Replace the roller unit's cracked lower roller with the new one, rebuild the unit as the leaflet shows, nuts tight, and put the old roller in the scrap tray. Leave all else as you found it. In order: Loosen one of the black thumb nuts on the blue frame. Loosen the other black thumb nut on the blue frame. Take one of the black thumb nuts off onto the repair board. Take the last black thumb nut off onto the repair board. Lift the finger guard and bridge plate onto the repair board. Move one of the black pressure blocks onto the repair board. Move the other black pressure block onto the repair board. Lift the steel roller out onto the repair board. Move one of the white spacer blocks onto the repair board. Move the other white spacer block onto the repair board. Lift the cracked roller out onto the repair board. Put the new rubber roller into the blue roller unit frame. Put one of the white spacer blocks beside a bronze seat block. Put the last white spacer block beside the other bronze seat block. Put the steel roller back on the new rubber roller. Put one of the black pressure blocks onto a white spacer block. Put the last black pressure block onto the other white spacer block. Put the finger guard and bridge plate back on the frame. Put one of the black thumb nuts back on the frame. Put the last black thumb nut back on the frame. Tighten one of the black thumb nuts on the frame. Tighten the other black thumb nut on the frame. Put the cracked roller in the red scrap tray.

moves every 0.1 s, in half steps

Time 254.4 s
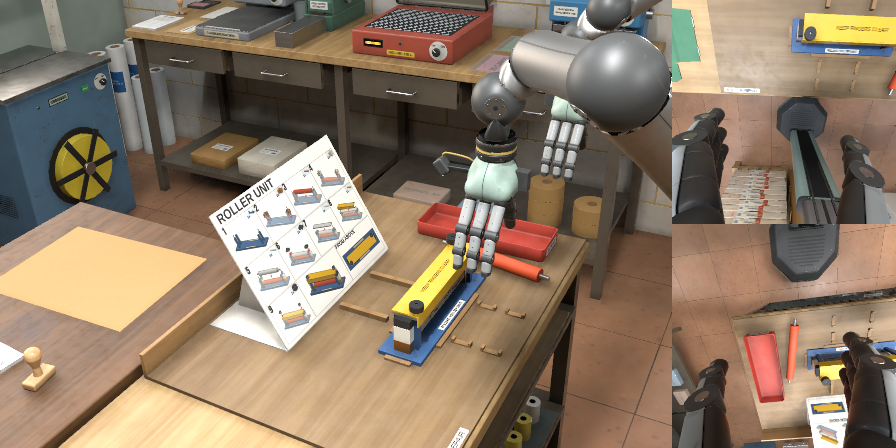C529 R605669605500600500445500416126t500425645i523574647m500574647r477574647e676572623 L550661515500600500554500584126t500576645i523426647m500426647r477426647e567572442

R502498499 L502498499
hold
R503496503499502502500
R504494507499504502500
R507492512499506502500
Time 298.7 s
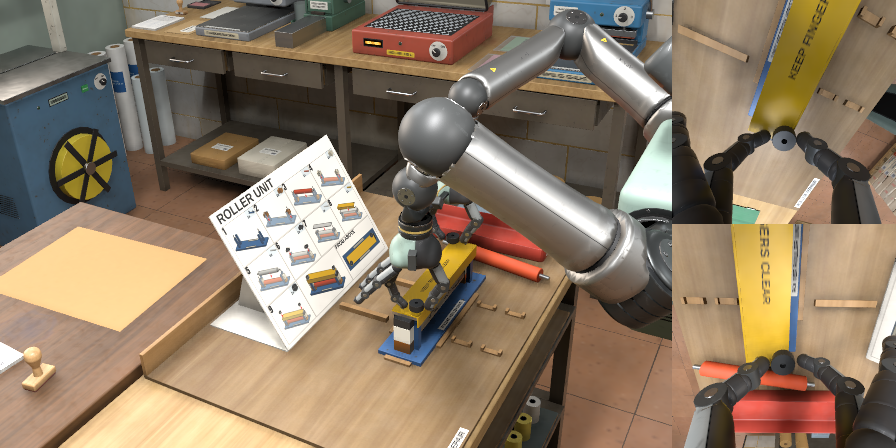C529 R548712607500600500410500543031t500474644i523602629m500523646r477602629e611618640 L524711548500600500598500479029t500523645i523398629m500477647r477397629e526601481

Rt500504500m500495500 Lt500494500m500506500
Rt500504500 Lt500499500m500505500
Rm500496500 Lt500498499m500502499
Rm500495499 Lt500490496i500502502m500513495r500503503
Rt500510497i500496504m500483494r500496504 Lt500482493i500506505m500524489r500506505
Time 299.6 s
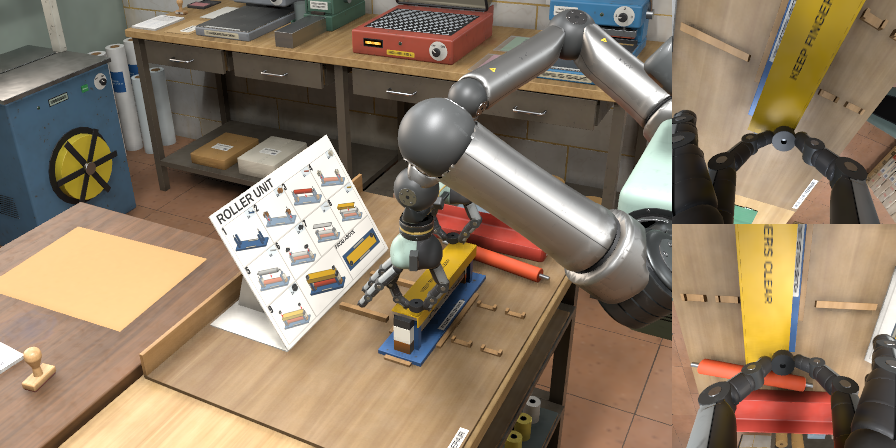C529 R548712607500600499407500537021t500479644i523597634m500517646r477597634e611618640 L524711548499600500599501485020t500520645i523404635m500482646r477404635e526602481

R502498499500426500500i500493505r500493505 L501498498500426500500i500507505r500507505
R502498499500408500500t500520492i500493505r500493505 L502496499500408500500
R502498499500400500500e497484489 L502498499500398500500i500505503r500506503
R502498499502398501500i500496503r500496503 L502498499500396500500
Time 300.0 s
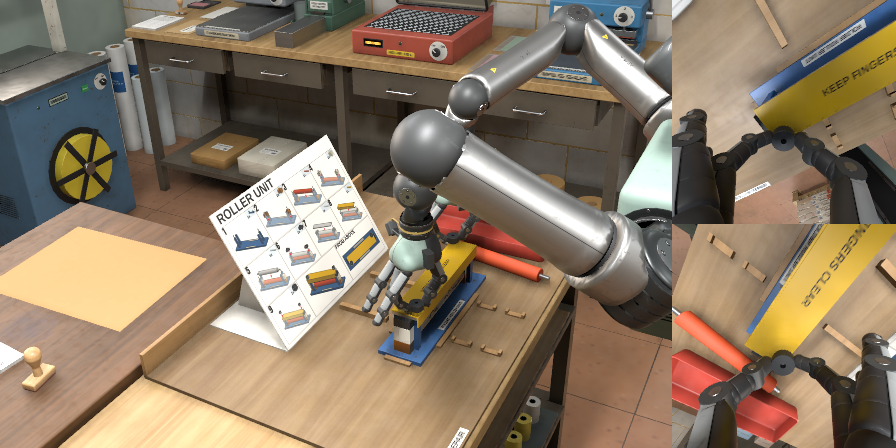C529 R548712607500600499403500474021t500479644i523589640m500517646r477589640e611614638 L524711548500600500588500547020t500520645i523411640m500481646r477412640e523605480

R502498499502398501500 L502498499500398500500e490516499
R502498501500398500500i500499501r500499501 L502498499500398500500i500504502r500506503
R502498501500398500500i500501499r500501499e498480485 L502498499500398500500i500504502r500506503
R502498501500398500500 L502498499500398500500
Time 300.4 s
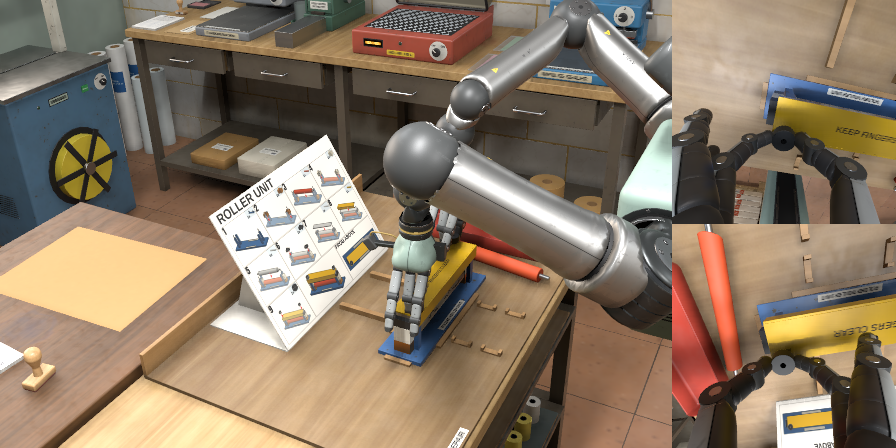C529 R548712607500600500440500420021t500479644i523587641m500517646r477587641e612610636 L523711548500600500539500592020t500520645i523415642m500481646r477417643e521609479

R502496501500400500500 L504496499500398500500i500504502r500504502
R502496501500398500500e499482483 L504498501500398500500e492514500
R502498501500398500500e496494493 L504498501500400500500
R500498500499398502500 L504496499502398501500
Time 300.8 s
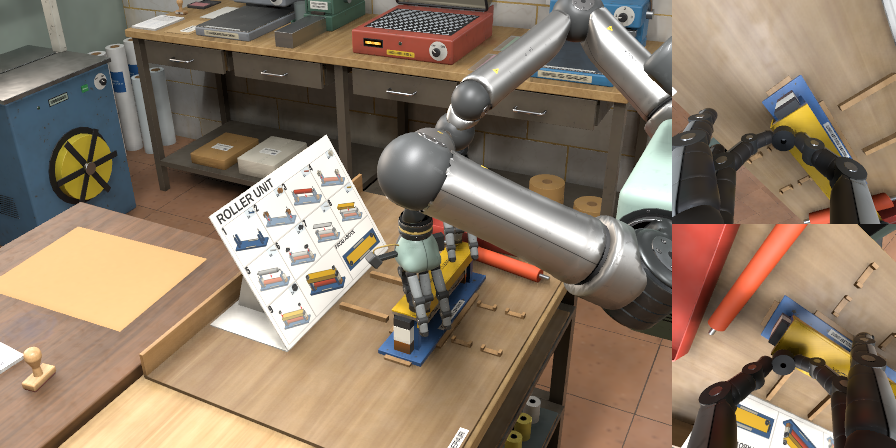C529 R548712607501600500512500401021t500479644i523585643m500517646r477585643e612607633 L524711547500600500466500594020t500520645i523419644m500481646r477422645e519612478

R500498500499398502500 L502498501500396500500
R500496500502398501500e496504499 L504498501500396500500
R500498500502398501500 L504496501500398500500e495512503
R500498500500398500500e496502499 L504496501500398500500e498504501
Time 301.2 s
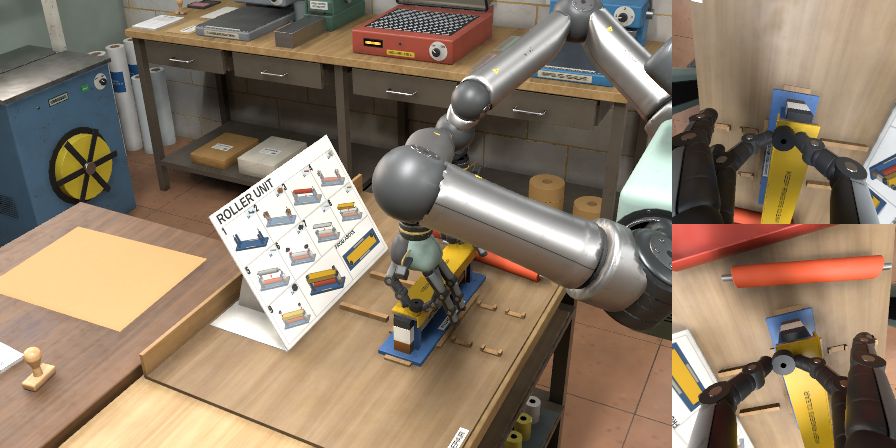C529 R548712607500600500583500444021t500479644i523584643m500518646r477584643e612607633 L524711547500600500406500534020t500520645i523420644m500481646r477422645e517616478

R501496498499396502500 L504498501500398500500e503492503
R501498498499398502500e497496495 L502498501500398500500
R501498498499398502500e495508503 L502496501500398500500
R501498498500396500500 L502496501502396501500e498506501
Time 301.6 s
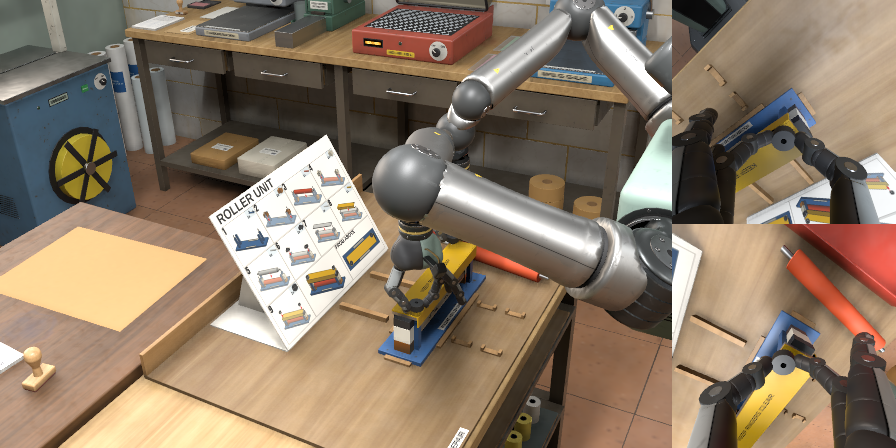C529 R548712607500600500600500508021t500479644i523584643m500518646r477584643e612607633 L524711547500600500405500468020t500520645i523420644m500481646r477422645e517616478

R501498498500398500500e496504501 L502496501501398502500e505490504
R501496498499398502500e495508503 L502496501500396500500
R501496498499398502500 L502496501500396500500
R501498496500398500500e496502499 L502496501500398500500e501498502
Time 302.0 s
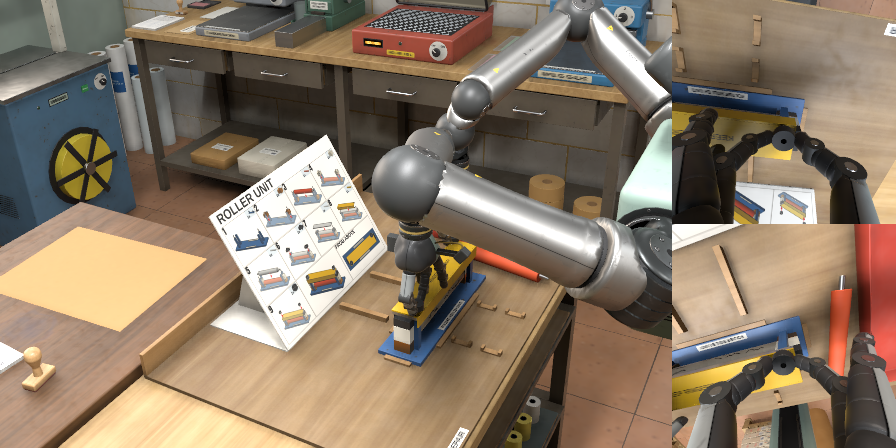C529 R548712607500600500560500580021t500479644i523584643m500518646r477584643e612606633 L524711548500600500463500407020t500520645i523420644m500482646r477422645e517616477

R501496496500398500500 L502496501500400500500e507488506
R501496498499398502500 L502496501500400500500
R501498496499398502500 L502496501502398501500e496510501
R501496496500402500500 L500496500502400501500
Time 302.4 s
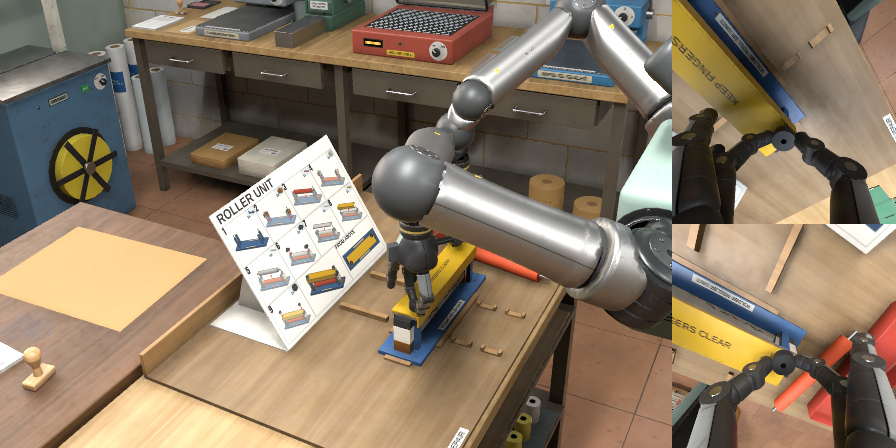C529 R548712607500600500487500599021t500480644i523584643m500518646r477584643e612604631 L524711548500600500537500407020t500520645i523420644m500482646r477422645e517616477

R501496498500418500500 L500496500500418500500
R501498498500438500500 L500496500500438500500
R502498499500466500500 L500496500500466500500
L501498498500488500500
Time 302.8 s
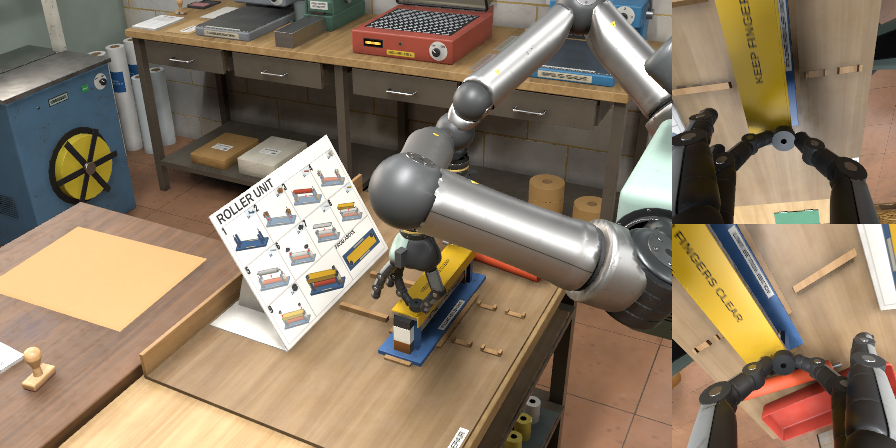C529 R548712607500600500445500584021t500479644i523584643m500518646r477584643e612602629 L524711548500600500574500433020t500520645i523420644m500482646r477422645e516618477

hold
hold
R502496499498502499500t500510497i500502499m500483494r500502499 L500496500500502500500t500489496i500501500m500516494
R502496499498504499500t500499500i500501500m500499500r500501500 L500496500500506500500t500501500i500501500m500501500
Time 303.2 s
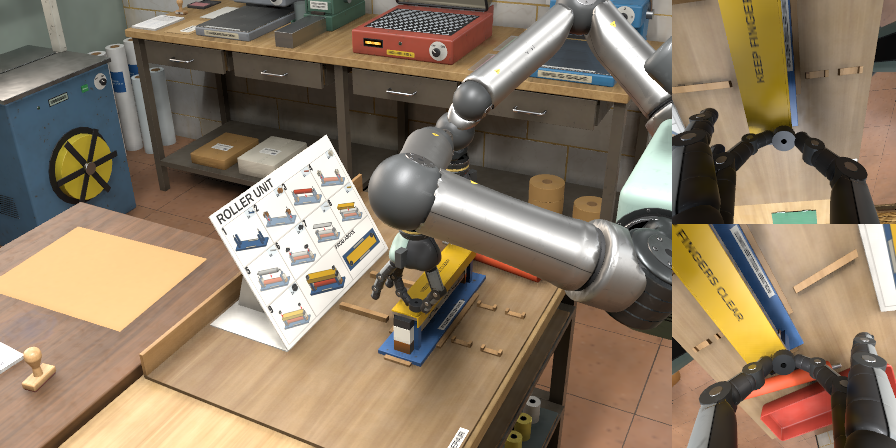C529 R548711607500600500444500583021t500479644i523584643m500518646r477584643e612602629 L524711548500600500575500434021t500520645i523420644m500481646r477422645e516618477

R501498496500510500500m500501500 L501498498499512502500i500499500m500499500
R501498496500520500500 L502498499499520502500i500499500
R502498499500538500500t500500499i500499500m500500499r500499500 L502498499500538500500t500500499m500499500e505490504
R502498501500558500500t500499500i500501500m500500499r500501500 L501498498500558500500m500499500
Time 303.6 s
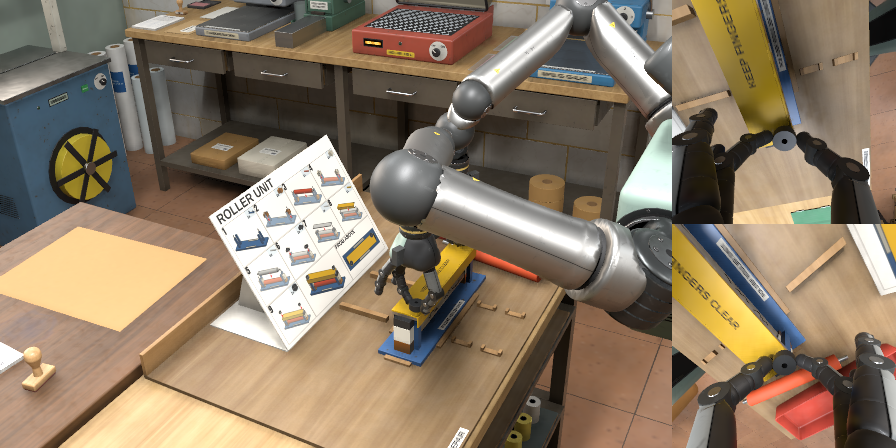C529 R548711607500600499463500593026t500478644i523584643m500521647r477584643e612603630 L524711548500600500559500419026t500523645i523419644m500479647r477422645e516617478

R502498501500580500500t500494500i500503498m500505499r500503498 L501498498500580500500t500504500i500499499m500495500r500498499
R502498499500596500500t500493500i500511493m500506499r500511493 L502500499500596500500t500505500i500489493m500494500r500487493e505488505
R502500499500602500500t500495500i500511492m500505500r500511492 L502500499500602500500t500505500i500487492m500495500r500484491
R502500501500604500500t500498500i500510493r500510493 L502498499500604500500t500503500i500487492m500498500r500484490
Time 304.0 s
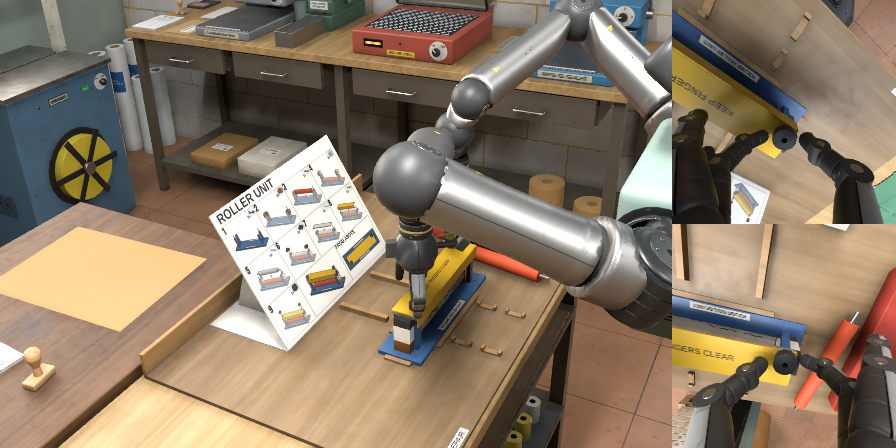C529 R548711607500600499523501597036t500472644i523593637m500526646r477593637e612607634 L524711548500600500502500400034t500527645i523412640m500474647r477413640e517614478

R502500499500604500500i500505496m500500501r500505496 L502498499500606500500i500488491r500487491e510484507
R502498499500602500500i500505496r500505496 L502498499500604500500i500490492r500490492
R502498499500604500500e494518507 L502498499500604500500
R502498499500604500500i500504497r500504497 L502498501500602500500
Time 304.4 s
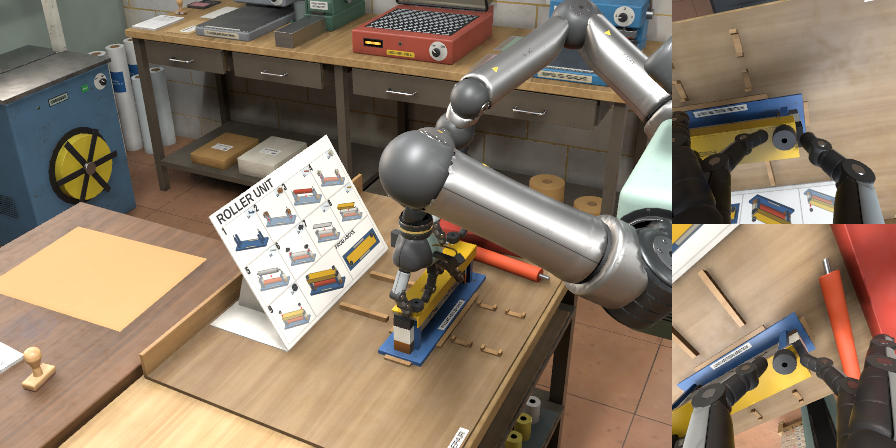C529 R548711607499600500590501544036t500472644i523597634m500526647r477597634e612612637 L524711548500600500424500435036t500528645i523399630m500474647r477401632e519611478

R502500499501604498500i500504497r500504497 L501498498499604502500i500498498r500496496e510482509
R500500500500604500500i500504497r500504497 L501498498499604502500r500496496
R502500501500604500500i500504496r500504496 L502498499500604500500e512482508
R502498499500604500500i500503497r500503497 L502498501500604500500
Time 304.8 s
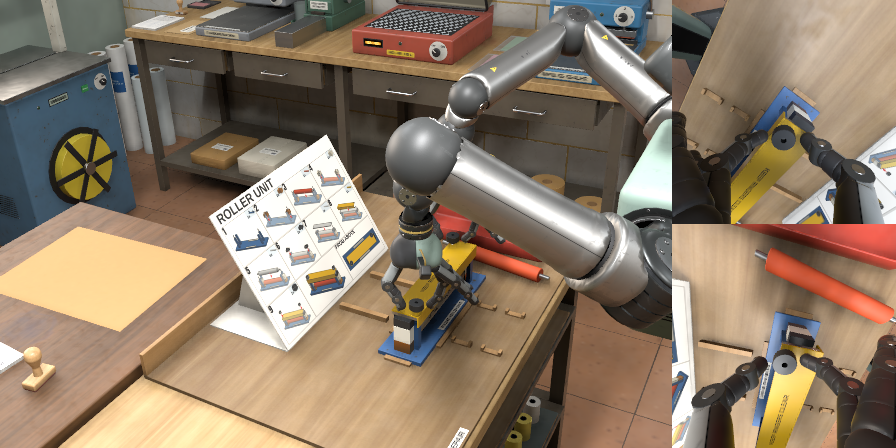C529 R548712607500600500595500468036t500472644i523601631m500526647r477601631e611616639 L524711547500600500400500507036t500528645i523398629m500474647r477401632e522607479

R502498499500602500500e495496495 L502498499500602500500
R502498499500604500500 L502498499500604500500
R501498498500604500500e494504498 L502498499500604500500
R502500499500602500500e495496495 L502500499500602500500e499502502
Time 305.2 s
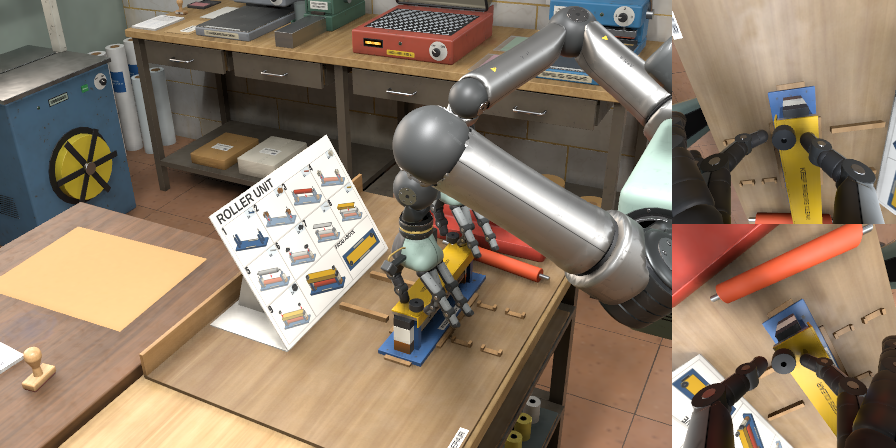C529 R548712607500600500545500411036t500472644i523602629m500526647r477602629e611617639 L524711547500600500434500575036t500528645i523398629m500474647r477401633e524604480

R502498501501604498500 L502498499500604500500
R502496499500604500500e496508501 L501498498500604500500
R502498499500604500500e498502499 L501498498500604500500e496506501
R502498499500600500500e497494495 L502498499500600500500
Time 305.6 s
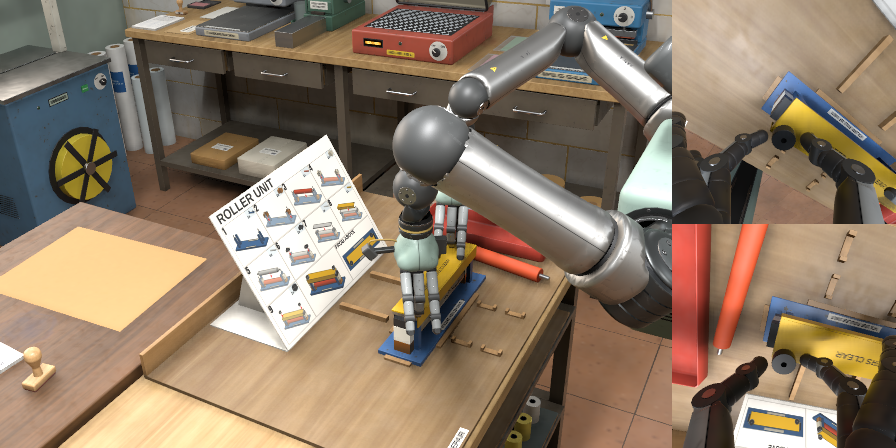C529 R548711607500600500470500405036t500472644i523602629m500526647r477602629e611616639 L524711548500600500505500600036t500528645i523398629m500474647r477401633e524604480

R502498499500584500500 L502500499500584500500
R502498499500562500500 L502498501502562501500
R502500499500534500500 L504498499502534501500
L502498499
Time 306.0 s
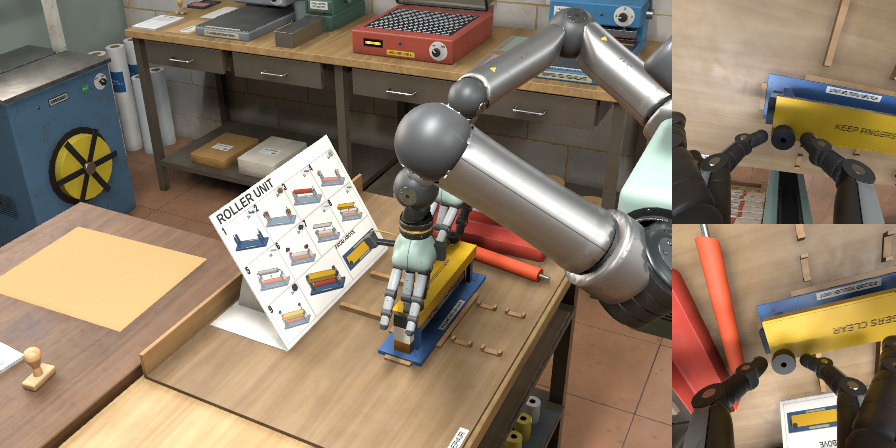C529 R548711607500600500436500423036t500472644i523602629m500526647r477602629e611617640 L524711548500600500543500590036t500528645i523398629m500474647r477401633e525603480

R502498499
R502498499500500500500
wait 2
Rm500498500 Lt500498500m500502500
Rt500504501m500494500 Lt500495500m500505500
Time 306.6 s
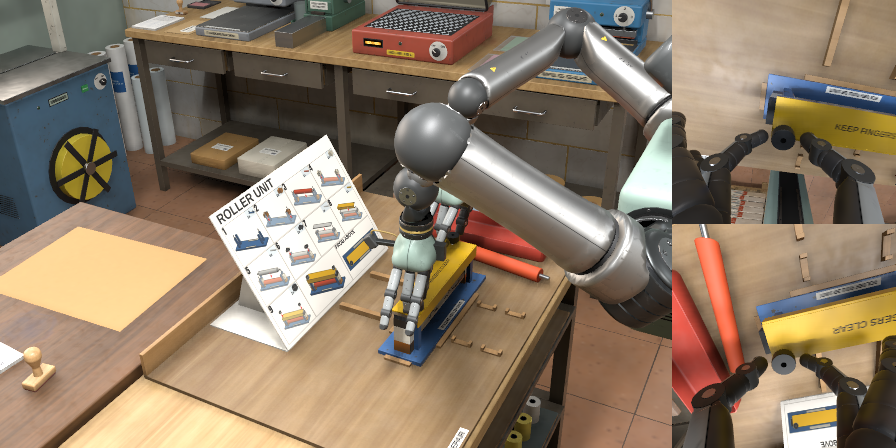C529 R548711607500600500436500423035t500472644i523602629m500525647r477602629e611617640 L524711548500600500542500591035t500527645i523398629m500475647r477401633e525603480

hold
Rm500494500 Lt500495500m500505500
Rt500505500m500494500 Lt500495500m500505500
Rt500506500m500499500 Lt500495500m500501500
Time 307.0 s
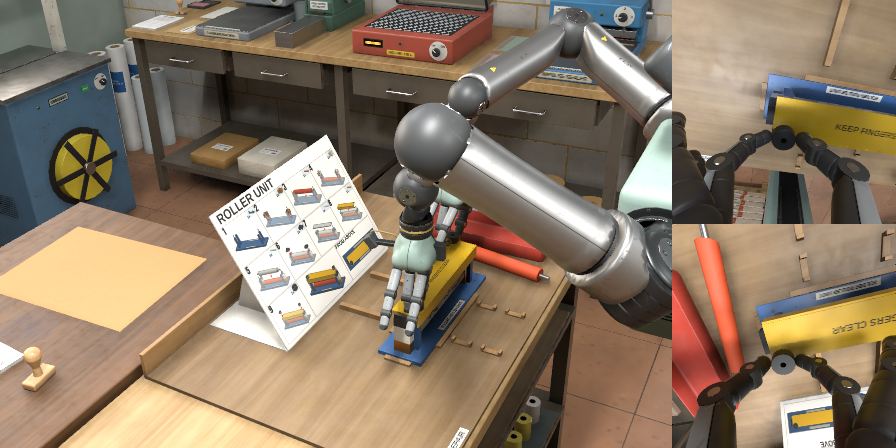C529 R548711607500600500436500423027t500476645i523602629m500520647r477602629e611617640 L524711548500600500542500591026t500522645i523398629m500479647r477401633e525603480

Rt500506500 Lt500500501m500501500
Rt500505498m500491497 Lt500493498i500501501m500513496r500498498
Rt500511495i500495504m500478491r500495504 Lt500485494i500503503m500525489r500501500
Rt500518492i500494505m500467485r500494505 Lt500479491i500506505m500533484r500504503
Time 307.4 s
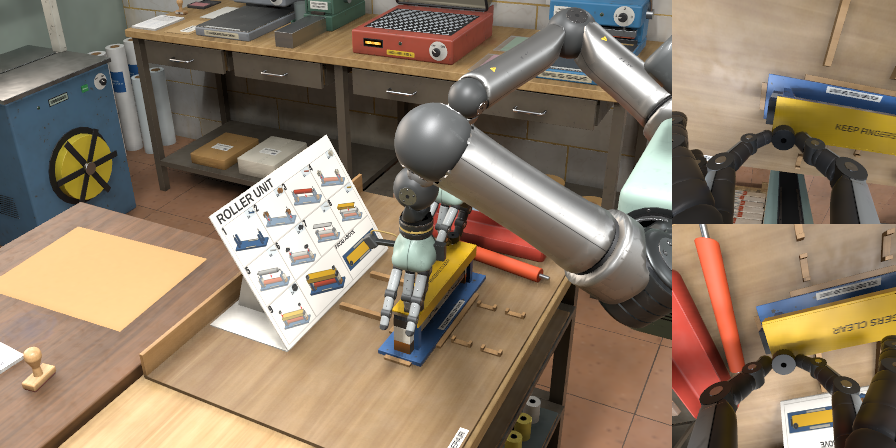C529 R548711607500600500436500423023t500478645i523600631m500519647r477600631e611617640 L524711548500600500542500591022t500520645i523399630m500481646r477404635e525603480

R502498499500496500500t500520491i500494505m500467483r500494505 L502500499500498500500i500506505r500505504
R502498499500476500500t500521491i500494505m500468484r500494505 L502498499500478500500t500480491i500506505r500504503
R502498499500452500500i500494505r500494505e498488491 L502498499500452500500i500506505
R502496499500426500500i500493505r500493505 L502498499500426500500i500507505r500502501
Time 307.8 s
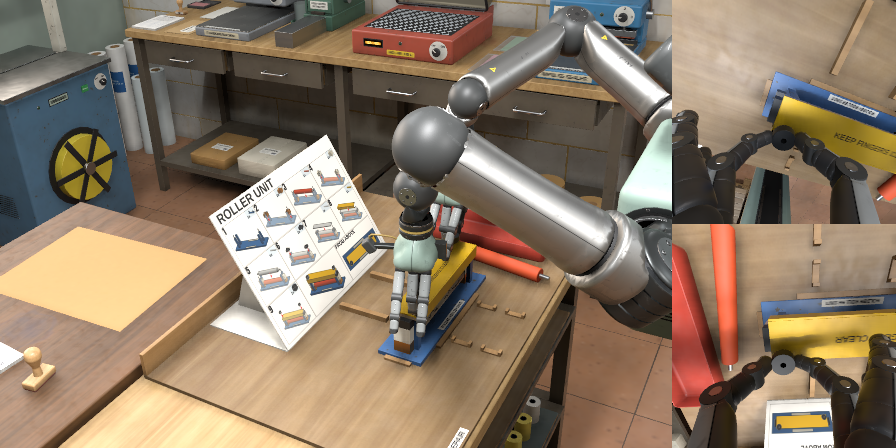C529 R548712607500600500451500413021t500479645i523594636m500518646r477594636e611616639 L524711548500600500526500597021t500520644i523405635m500481646r477409639e524604480

R502496499500406500500i500493504r500493504 L502496499500406500500i500507504
R502496499499398502500i500493504r500493504e499482487 L502496499500396500500i500507504r500502501e489516501
R502496499499396502500i500493504r500493504 L502496499500396500500i500507504r500504502
R502496499502394501500i500493504r500493504 L502496499500396500500i500507504r500505503
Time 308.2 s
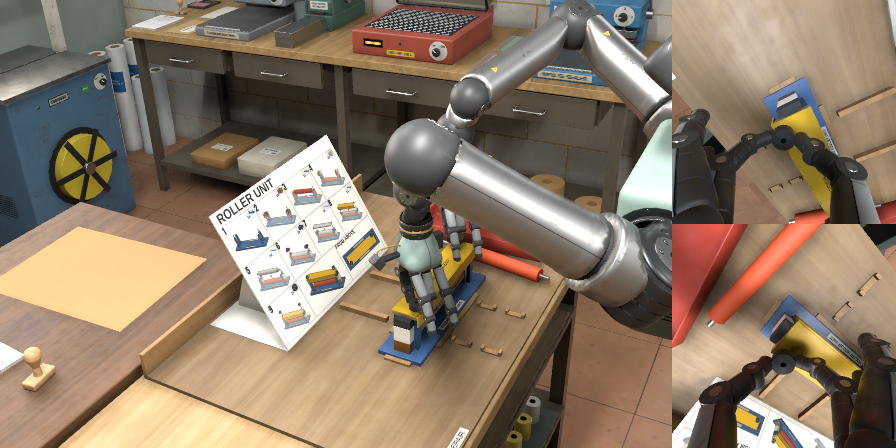C529 R548711607500600500532500405021t500479645i523585642m500518646r477585642e612612637 L524711547500600500446500584021t500520644i523414641m500481646r477413641e522607479

R502494501502394501500i500493504r500493504 L502496499500394500500i500507504r500505503e490516499
R502494501500396500500e499478483 L502494499500396500500i500507503r500505503
R502494501500398500500 L502494499500396500500
R500494500499396502500 L502494501500394500500
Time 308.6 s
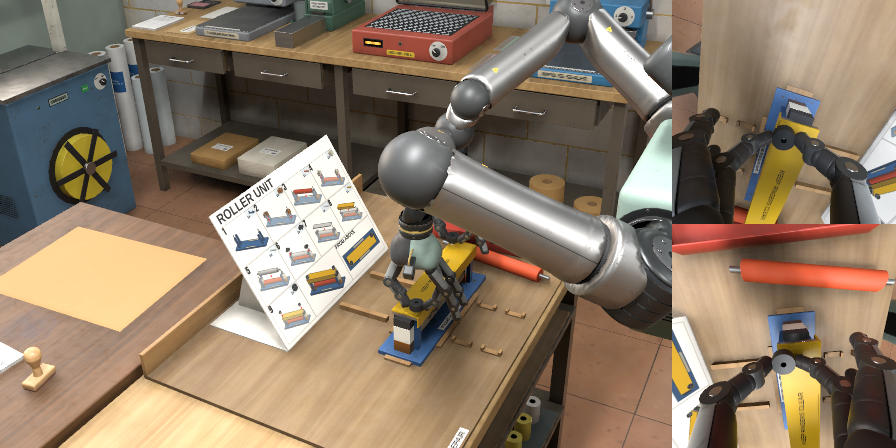C529 R548711607501600500585499447021t500479644i523580645m500518647r477580645e612608634 L524711547500600500405500530021t500520644i523422645m500481646r477418644e519611478

R500492500499394502500 L502494501500396500500e492514500
R500492500499394502500e497496495 L504494499500394500500
R500492500501396502500e496500499 L502494499499396502500
R500496500499396502500e497506503 L502498499500396500500
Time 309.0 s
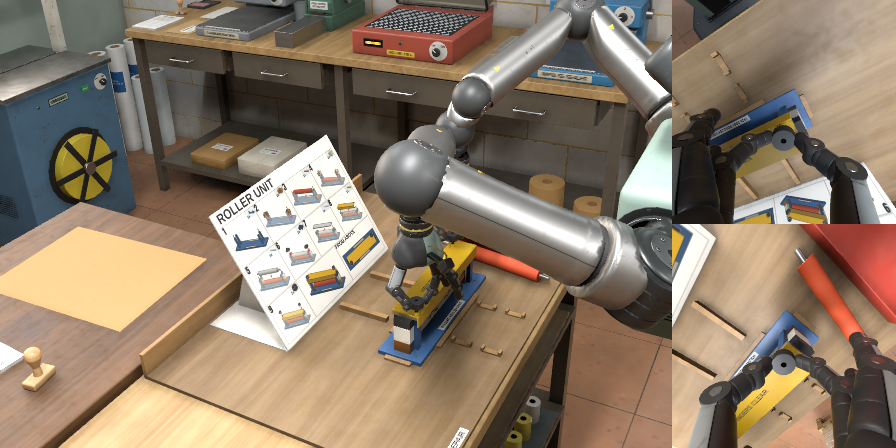C529 R548710607500600500595500532021t500479644i523579645m500518647r477579645e612606633 L524710548500600500416500446021t500520644i523423645m500481646r477418644e518614478

R501498498500396500500 L502500501500396500500e499504504
R501500498500394500500e497502497 L500500500500394500500e503494505
R501498498499396502500e498506501 L502498499500398500500
R501498498499414502500 L502498499500414500500
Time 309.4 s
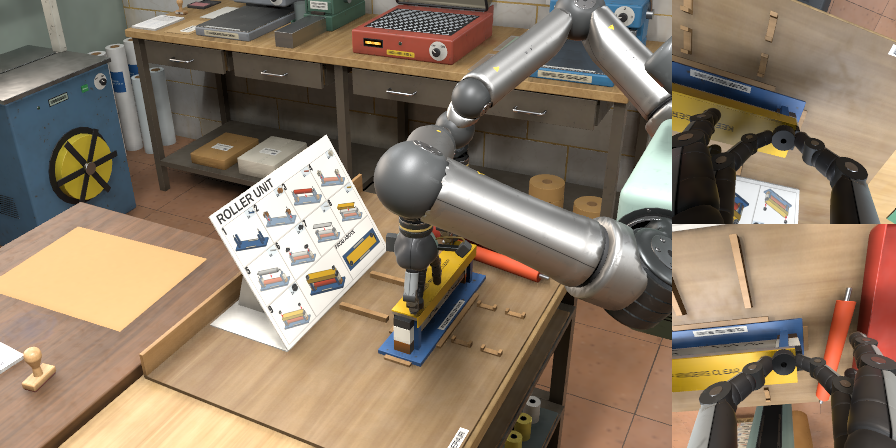C529 R548711607500600500553500585021t500479644i523579645m500518647r477579645e612606633 L524710548500600500469500405021t500520644i523423645m500481646r477418644e518614478

R501498498500438500500 L502498499500438500500
R502498499500466500500 L502498499500466500500
hold
hold
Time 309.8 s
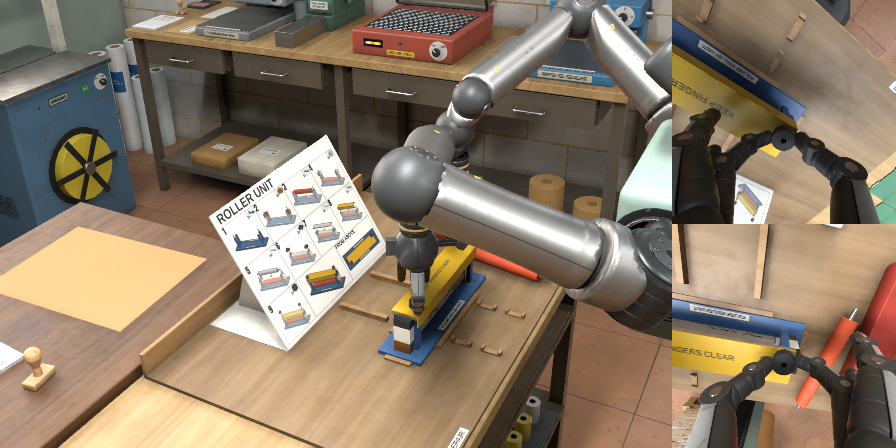C529 R548711607500600499527501596021t500479644i523579645m500518647r477579645e612605632 L524710548500600500498500400021t500520644i523423645m500481646r477418644e517616478

hold
R501488498 L501490498e506486502
R501478498500502500500 L501480498e513474499
R498472506500512500500 L500472494502504501500e518468495
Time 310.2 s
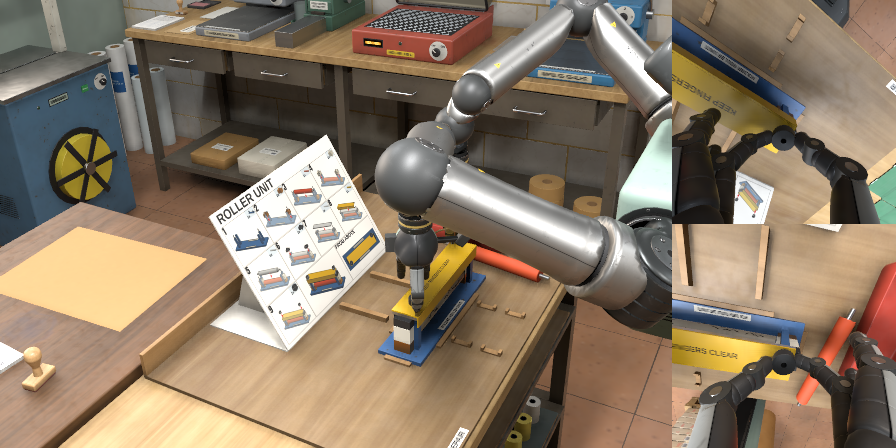C529 R548708607500600499528501596021t500479644i523579645m500518647r477579645e613604632 L524708548500600500497500400021t500520644i523423645m500481646r477418644e518613477

R497470518500528500500 L496468486500514500500e516470486
R488480536502558501500 L482478468500546500500
R479492554500588500500 L469492448500578500500
R475500561500602500500 L459498437500592500500
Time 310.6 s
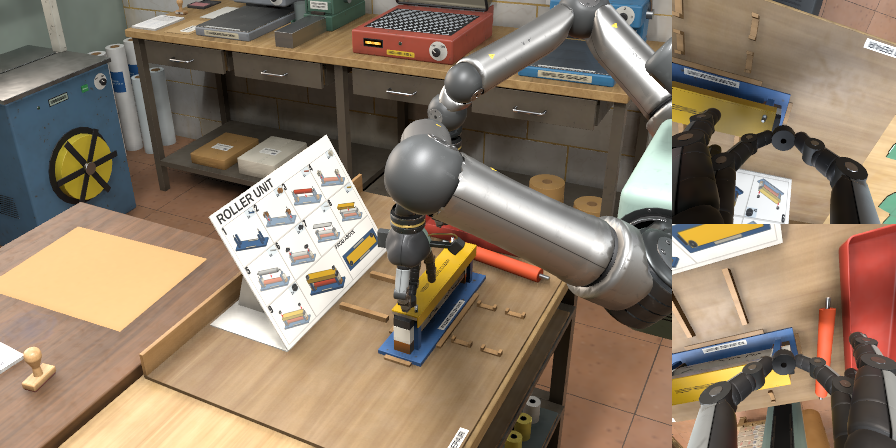C529 R544705616500600499571501570021t500479644i523579645m500518647r477579645e614605634 L519704539500600500457500410021t500520644i523423645m500481646r477418644e521609470

R474500563500604500500 L457500432500596500500
R476500564500602500500 L459498432500596500500
R475498566500604500500 L461498431499596502500
R475498566502604499500e477526500 L459498431499598502500
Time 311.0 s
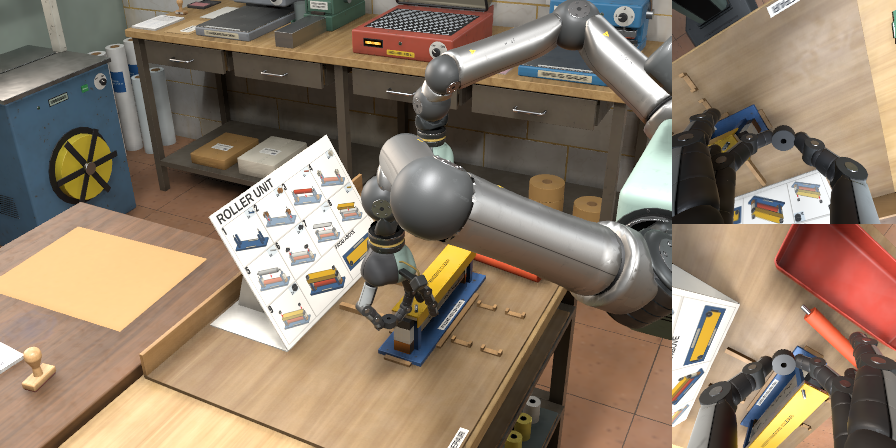C529 R538705631500600499600500500021t500479644i523579645m500518647r477579645e612612637 L509704525500600501409500459021t500520644i523423645m500481646r477418644e522610456

R475498566502604499500e474526497 L459498432499598502500
R476498564502604501500e474528497 L461500437499598502500
R479502561500604500500e474530497 L466506443498594501500
R482506549500602500500e474522491 L470516450498584501500
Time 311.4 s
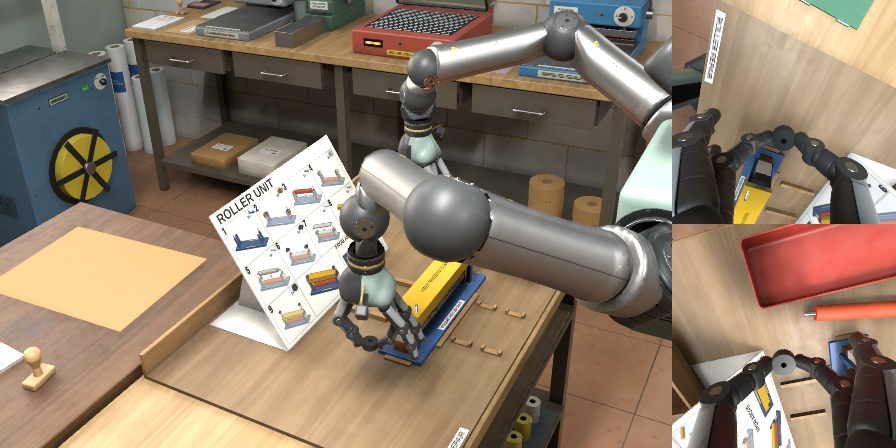C529 R534705643500600499577499437021t500479644i523579645m500518647r477579645e607618637 L501705513500600500402500521021t500520644i523423645m500481646r477418644e525611445

R487516540502596501500e475522491 L474532460500568500500e493526479
R488544536502564501500 L481560470500540500500e478552483
R491574533502526501500 L491584481e469568493
R495592519 L496586493499502502500e471566500
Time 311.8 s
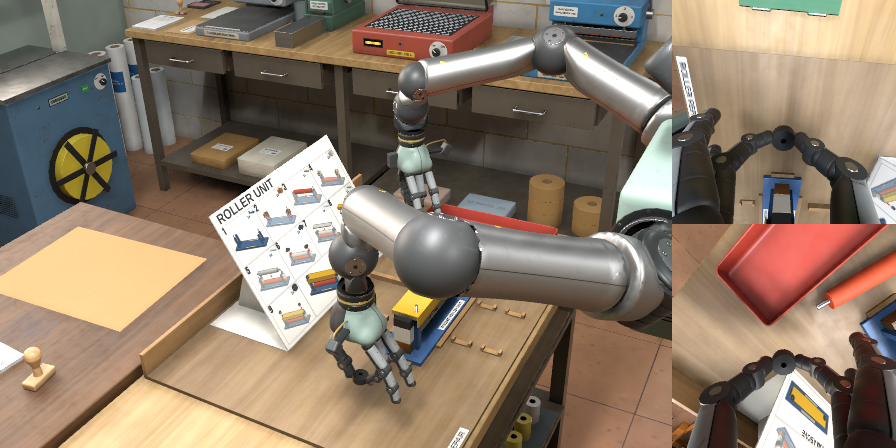C529 R530717651501600500539500408021t500479644i523579645m500518647r477579645e602625637 L496720506501600500414501551021t500520644i523423645m500481646r477418644e521620441

R500592508 L501576498e477550508
R504572501499500502500 L504558501e481540507
R504550499e492540506 L504542499e484538504
R502534499 L504530499e489530501
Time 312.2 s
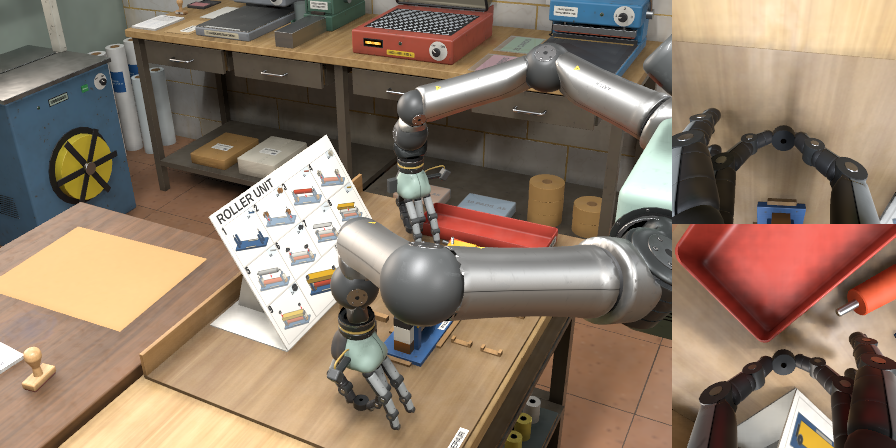C529 R530731652500600500539500408021t500479644i523579645m500518647r477579645e601634639 L496731506500600500414500551021t500520644i523423645m500481646r477418644e517630441

R502528499 L502522499e493518504
R502520499 L502516499e495508509
R502514499 L502512501
R504508499
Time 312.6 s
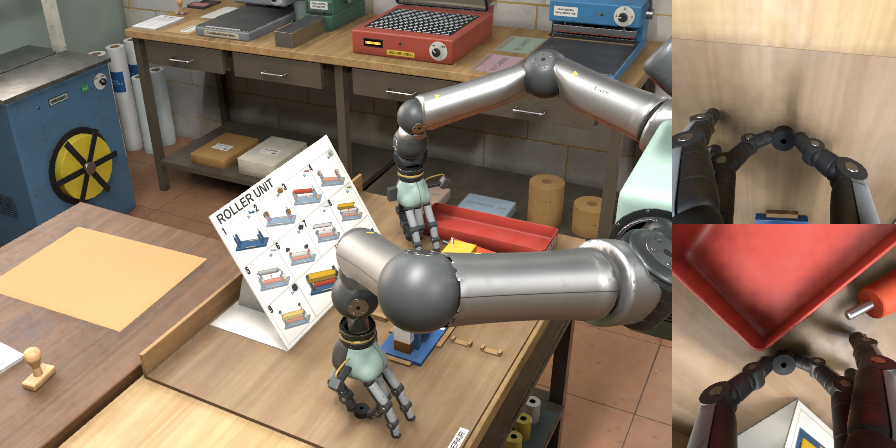C529 R530736652500600500539500408021t500479644i523579645m500518647r477579645e600638639 L496736506500600500414500551021t500520644i523423645m500481646r477418644e517633442

hold
hold
R502500501
hold
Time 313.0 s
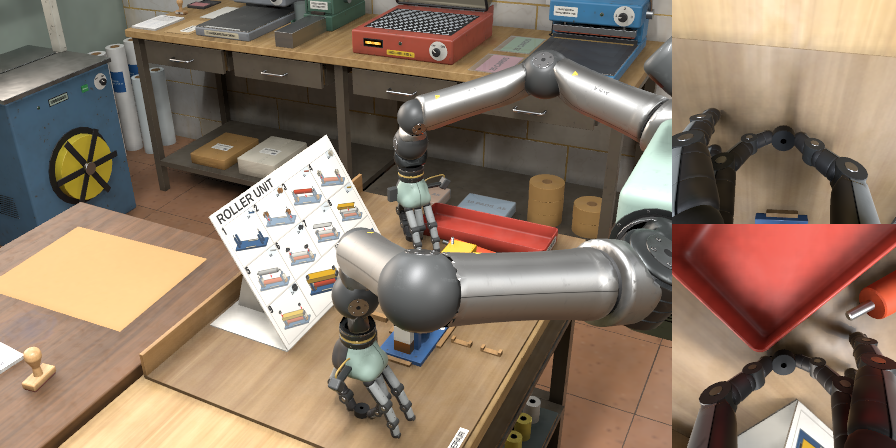C529 R530736652500600500539500408021t500479644i523579645m500518647r477579645e600638639 L496736506500600500414500551021t500520644i523423645m500481646r477418644e517633442

Rt500515495m500475489 Lt500485494m500524490
Rt500505498m500491497 Lt500495498m500509497
R502498499t500499500m500500501 Lt500501500m500500501
Rm500501500 Lm500499500
